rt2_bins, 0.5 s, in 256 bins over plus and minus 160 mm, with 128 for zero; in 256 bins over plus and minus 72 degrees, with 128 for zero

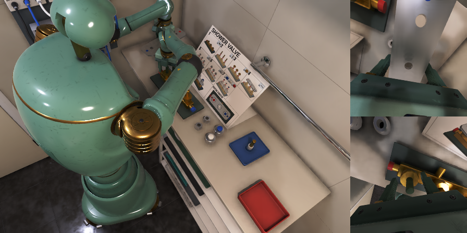R 494 99 876, 0 0 -100, 41 -91 0, 61. L 615 251 908, 0 0 -100, 0 100 0, 84. Base. Camera -110 -510 1762, 42 36 -84, 71 -70 6

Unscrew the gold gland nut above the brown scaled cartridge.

0 128 127 125 128 128 114 114 128 128 128 128 128 128 85 128 128 128
